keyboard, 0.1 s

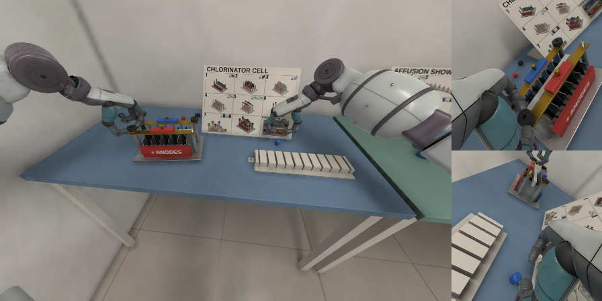R 227 358 530, 1 100 0, -99 0 17, 19, tips 25 31 133, 25 86 135, 9 54 93. L -340 300 462, 1 100 0, -45 0 -89, 14, tips 25 -33 133, 27 -80 134, 9 -56 87. Camera 414, 0 65 76, 100 0 0

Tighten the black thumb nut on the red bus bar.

L> x14
